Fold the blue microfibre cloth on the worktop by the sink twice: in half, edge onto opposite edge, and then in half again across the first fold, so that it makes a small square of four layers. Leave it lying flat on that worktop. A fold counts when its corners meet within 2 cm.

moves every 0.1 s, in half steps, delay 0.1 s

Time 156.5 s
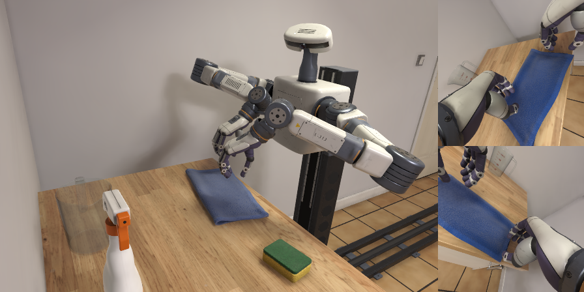C522 R511610505492600496408491463032t515523624i521570626m504571625r487571622l472573609e485551579 L514603459500600500595500469025t515472624i521432625m504432625r487432621l472430610e608583427

R506520502499500502500 L467500538502538501500t500497500m500501500
R506520502499500502500 L466500539502538501500t500502501i500501501r500501500l500501500
R506522502 L466500539500540500500t500497500i500501500
R506524502499500502500 L466502539500540500500t500501500i500502500m500501500r500501500l500501500
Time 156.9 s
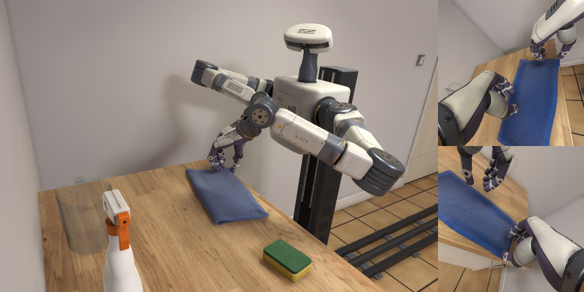C522 R512614506490599496408489463032t515523624i521570626m504571625r487571622l472573609e485553577 L507603467500600500584500446023t515471624i521433626m504433625r487433621l472431610e596585428

R504524501499500502500 L466500539500540500500t500501500i500501500
R503524503 L466500539500540500500t500501500m500499500r500501500l500501500
R502522501 L467500538500538500500t500496499i500502499m500501500
R502524501 L466502539500538500500t500501500i500501500m500499500r500501500l500501500
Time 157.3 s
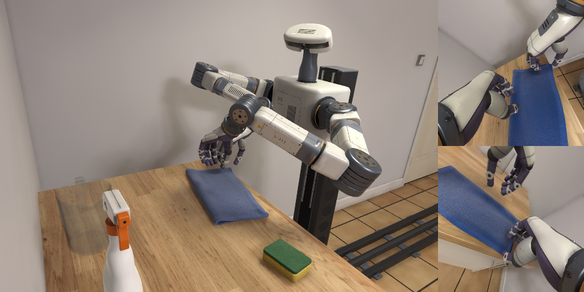C522 R513619506489599495408488463032t515523624i521570626m504571625r487571622l472573609e485555576 L500603475500600500564500423022t515471624i521435625m504433625r487434621l472432610e583587431

R500524500 L468500536500536500500t500497500i500502500m500501500
R500524500 L471500533500534500500t501493498i500504499m500502499
R500520500 L477500525500528500500t501487497i500507498m500504499
R500516500 L482500522500520500500t500503501i500499501m500499501l500501500
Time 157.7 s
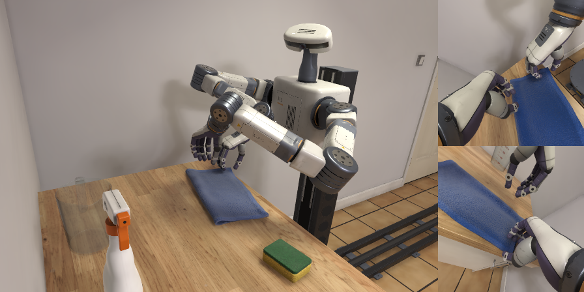C522 R513623506489599495408488463032t515523624i521570626m504571625r487571622l472573609e485558575 L494603481500600500547500411015t516466623i521438625m504435625r487435621l472432610e572587435

R500512500 L489500514500514500500t500503501i500499501m500499501
R500508500 L491500511500510500500t499509502i500496501m500500501
R500506500 Lm500501500
hold
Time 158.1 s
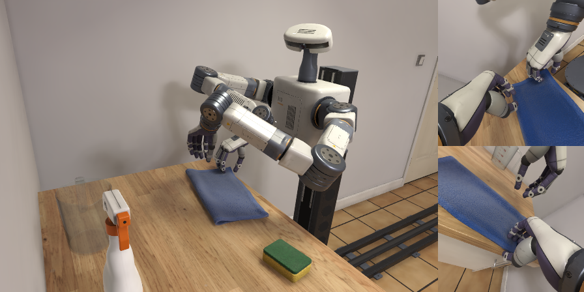C522 R513625506489599495408488463032t515523624i521570626m504570625r487571622l472573609e485558575 L492603484500600500538500407018t515469624i521437625m504435625r487435621l472433610e568587437

hold
hold
R498502499t500504500i500495500m500496500r500495500l500495500
R494500498
R493500497t500504500i500494500m500496500r500495500l500495500
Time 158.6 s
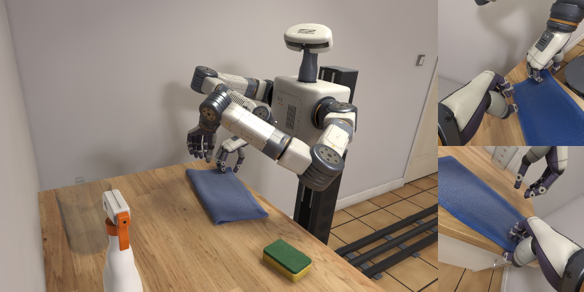C522 R512625506489599495408488463027t515526624i521567626m504568625r487568622l472569609e485558575 L492603484500600500538500407020t515471624i521436625m504435625r487435621l472433610e568587437

R494500498t500504500i500494499m500496500r500495500l500495500
R494502498i500494500m500496501r500495500l500495500
R494500498t500503500i500495500m500496501r500495500l500495500
R494500498t500503500i500495500m500496500r500495500l500495500
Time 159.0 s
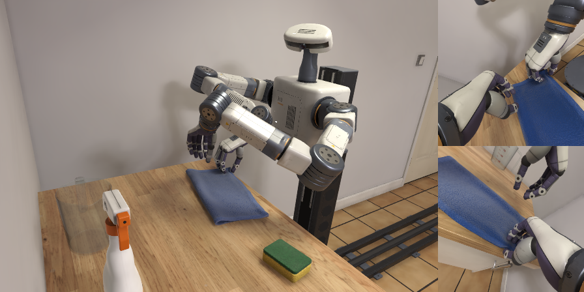C522 R511625505489599495408488463017t515529624i521561626m504562625r487562622l472563609e485558576 L492603484500600500538500407020t515471624i521436625m504435625r487435621l472433610e568587437

R494500498t500504500i500494500m500495500r500495500l500495500
R493500497t500504500i500494500m500495500r500495500l500495500
R493500497t500504500i500494499m500495500r500495500l500495500
R494500498t500504500i500493499m500495500r500495500l500495500
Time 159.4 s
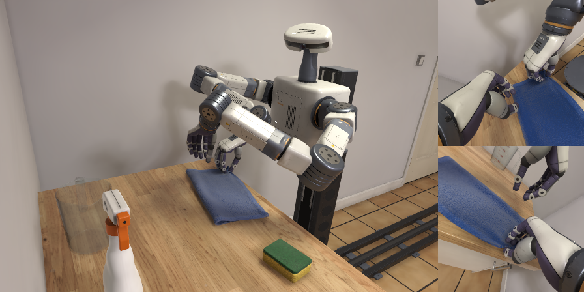C522 R510625505489599495408488463008t515533624i521555626m504557625r487556622l472557609e484558576 L492603484500600500538500407020t515471624i521436625m504435625r487435621l472433610e568587437

R494500498t500505500i500494499m500495500r500495500l501495500
Rt500506500i500494499m500495500r500494500l501495500
Rt500507500i500494499m500494500r500494500l500495500
Rt500502499m500494499l500496500
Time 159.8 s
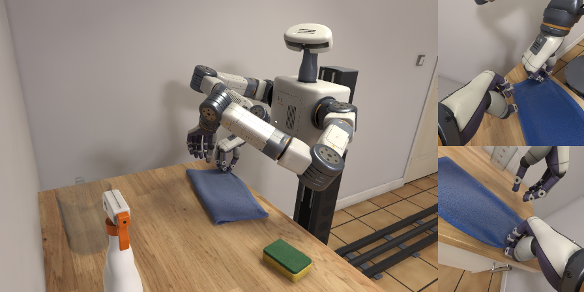C522 R509624504489599495408488463004t516534626i521552626m504553626r487550622l473552609e484558576 L492603484500600500538500407020t515471624i521436625m504435625r487435621l472433610e568587437

Rt500507498i500497499m500498499
Rt500515496i499494498m500496498
Rt501522494i499492497m501495497
R500496500498500506500t501525492i499490496m501493497
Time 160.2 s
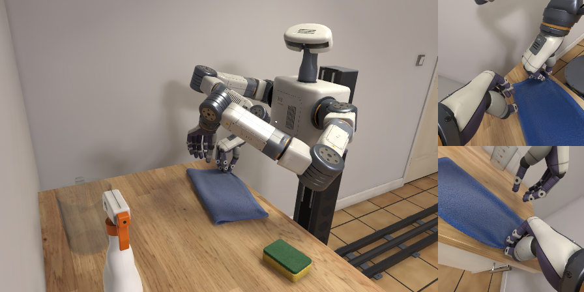C522 R509624504489599495408488463002t516534626i521550625m504551626r487547622l472549609e484558576 L492603484500600500538500407020t515471624i521436625m504435625r487435621l472433610e568587437

R497492500497500510500
R494486498493500518500
R493480497491500521500i498488495
R493480497490500525500t501522492
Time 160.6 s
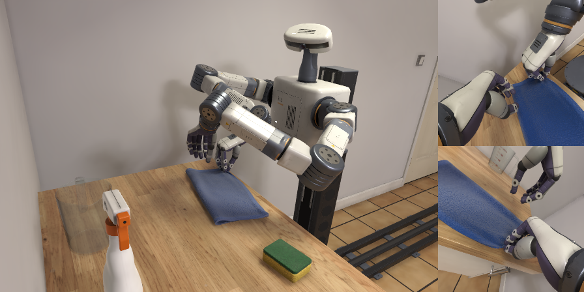C522 R508622504479597491410477463000t516538625i522550626m504551626r487547622l472549609e486555575 L492603484500600500538500407020t515471624i521436625m504435625r487435621l472433610e568587437

R493482497491500524500
R493486497492500519500m500492496
R493490497494500513500
hold
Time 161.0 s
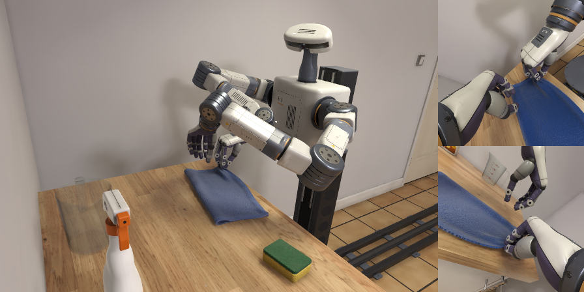C522 R506619503468594486413465465000t516538625i522550626m504551626r487547622l472549609e488553572 L492603484500600500538500407020t515471624i521436625m504435625r487435621l472433610e568587437

hold
hold
R496490499
R491480498501500498500
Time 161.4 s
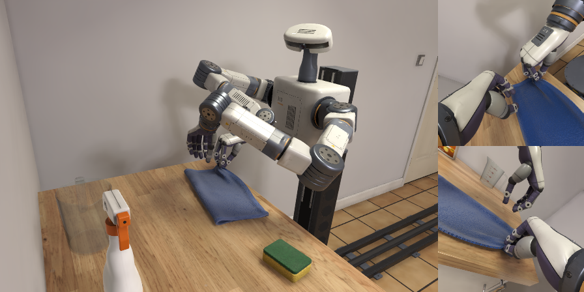C522 R505618503466593486414463465000t516538625i522550626m503551626r487547622l472549609e488552572 L492603484500600500538500407020t515471624i521436625m504435625r487435621l472433610e568587437

R487474500501500496500
R489478501502500494500
R493486499
hold
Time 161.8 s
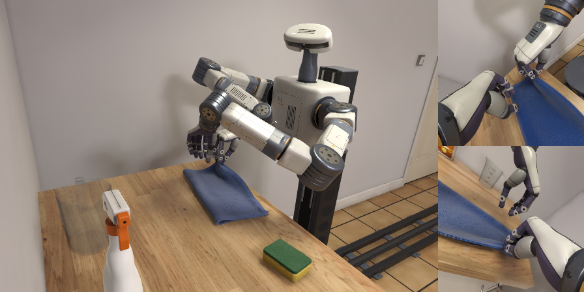C522 R503614503468594487413466464000t516538625i522550626m503551626r487547622l472549609e487550576 L492603484500600500538500407020t515471624i521436625m504435625r487435621l472433610e568587437

hold
hold
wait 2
R505506504499500504500 L492506514502500501500
R508512506495500509500 L484512526
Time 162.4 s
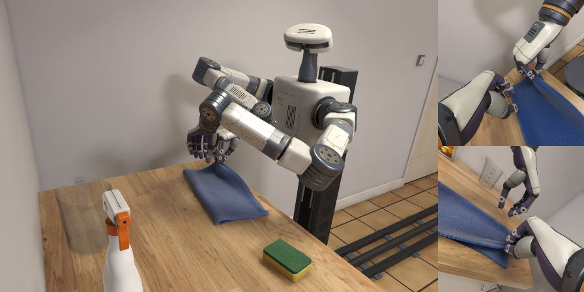C522 R503614503468594487413465465000t516538625i522550626m503551626r487547622l472549609e487550575 L491603484500600500538500407020t515471624i521436625m504435625r487435621l472433610e568587437

R509520508494500513500e503520480 L478522537e480506515
R508524506494500513500e500532477 L476528537502500501500e479508514
R506528505496500515500e500538477 L477534535e483514515
R505530504494500513500e501538480 L481540533503500503500e484520513
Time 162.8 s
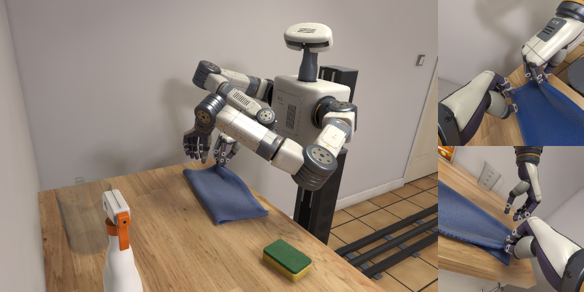C522 R505618504460590483417456466000t516538625i522551626m503551626r487547622l472549609e488555571 L487608491500600501538501407020t515471624i521436625m504435625r487435621l472433610e564589440

R503528503496500512500e500538484 L486540527
R502524501495500509500e499536489 L489538520
R502518501498500506500e498532493 L493526512502500501500
R500514500499500504500e498528496 L497520507
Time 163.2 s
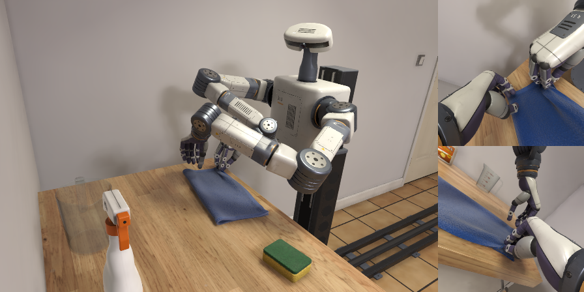C522 R505623504454587481420450467000t516539625i522551626m503551626r487547622l472549609e487562569 L484615495499600502538503407020t515471624i521436625m504435625r487435621l472433610e562593441

R499510502e497528500 L499516504
R500510500499500502500e497526500 L499516504
Re496518502
hold
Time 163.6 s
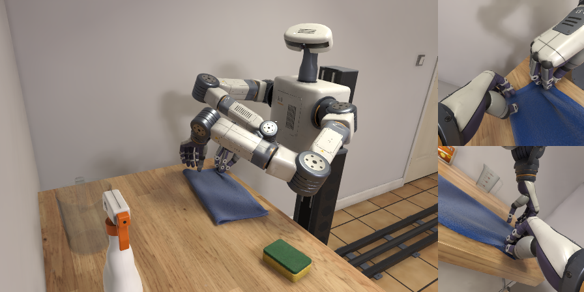C522 R505624504453586480421449468000t516539625i522551626m503551626r487547622l472549609e487566569 L484618496499600503538503407020t515471624i521436625m504435625r487435621l472433610e562594442

hold
hold
hold
L498514499
L498526499
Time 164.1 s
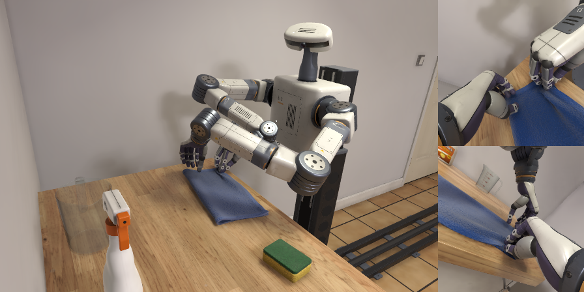C522 R505624504453586480421449468000t516539625i522551626m503551626r487547622l472549609e487567569 L484618496499600503538503407020t515471624i521436625m504435625r487435621l472433610e563595442

L500530500501500498500
L500524500
L500518500
L497514497
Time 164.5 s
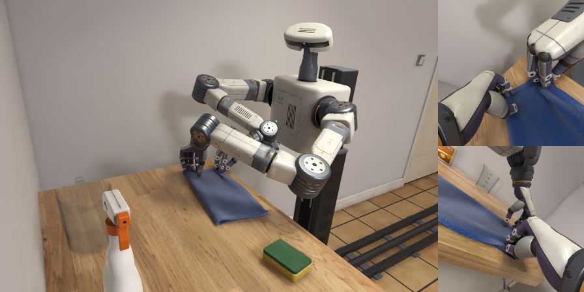C522 R505624504453586480421449468000t516539625i522551626m503551626r487547622l472549609e487567569 L484623496499600503538503407020t515471624i521436625m504435625r487435621l472433610e563597442

L488508496
L478506492
L470504489
L466504488i500499500
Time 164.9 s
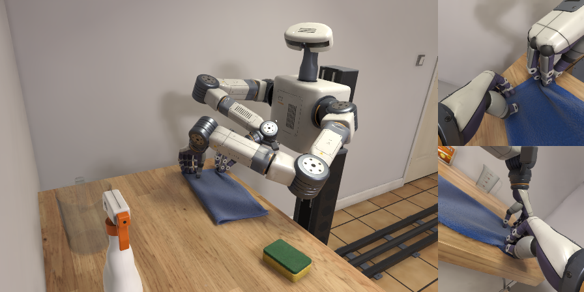C522 R505624505452586480421448468000t516539625i522551626m503551626r487547622l472549609e487567569 L482624496499600503538503407019t516470624i521436625m504436625r487435621l472433610e561597443

L464504487
L463504486
L464504487t497501501i500499501r500501500
L469504488
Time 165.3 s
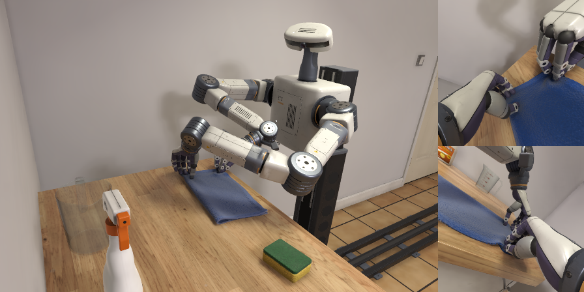C522 R505624504452586480421448468000t516539625i522551626m503552627r487547622l472549609e487567569 L476624494499600504538503407019t517470624i521436625m504436625r487435621l472433610e557596446

L478504492
Lt495501500
hold
hold
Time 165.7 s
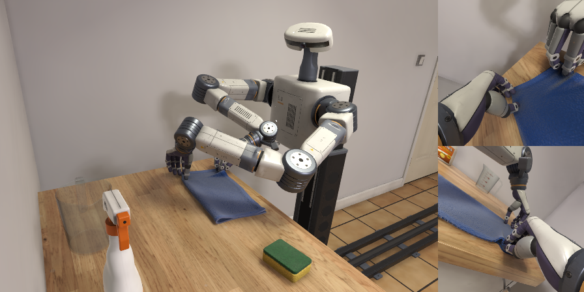C522 R505624504452586480421448468000t516540625i522551626m503552627r487547622l472549609e487567569 L473624492499600503538503407020t516470625i521435626m504436625r487436621l472433610e555596448

R499502502e496506505 L495486496t495501499
R496500505e497512507 L495468493i499500499
R497500507e495504506 L498450493e497472495
R497500507e500492503 L505444491t502500500
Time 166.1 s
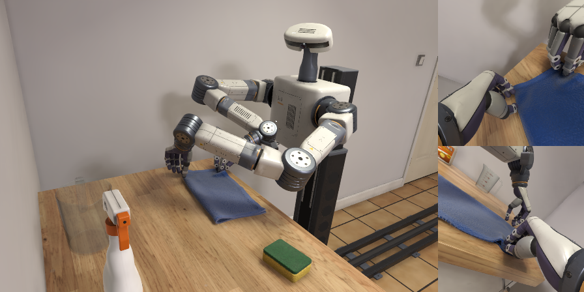C522 R504624505453586480420449468000t516539625i522551626m503551627r487547622l472549609e486568570 L472618491499600503538503407021t512471624i520435625m504436625r487436621l472433610e554593447

R497500507 L514442483i501500500
R497500507 L519450477497500500500
Re502490501 L520458475t502500500
R497502503 L519468479498500499500
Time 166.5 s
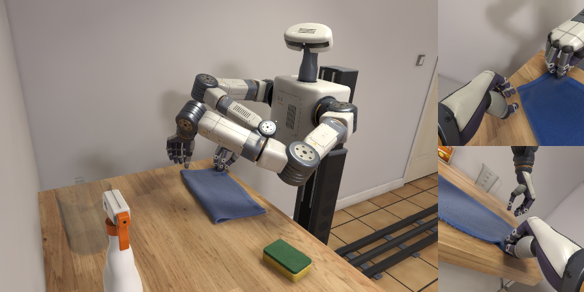C522 R504624506453586480420449468000t516539625i522551626m503551627r487547622l472549609e486566571 L475609488499600502538502407021t514471624i521435625m504436625r487436621l472433610e556588445

Re503486497 L513482487
R499500502
L500500500
hold
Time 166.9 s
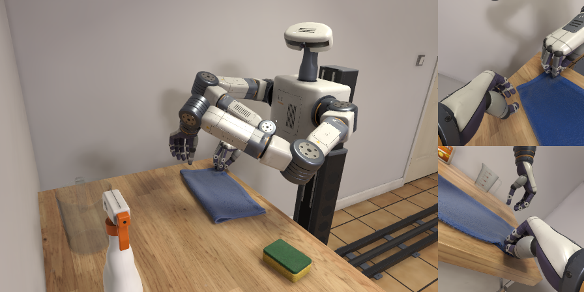C522 R504624507453586480420449468000t516539625i522551626m503551627r487547622l472549609e486564571 L477607486499600502538502407021t515471624i521435625m504436625r487436621l472433610e557587444

hold
R500496500
R500490500
Rt500513495i498493497m501498497r500505500l499505501
Rt500499498i499508501m501507499r500513500l499510501
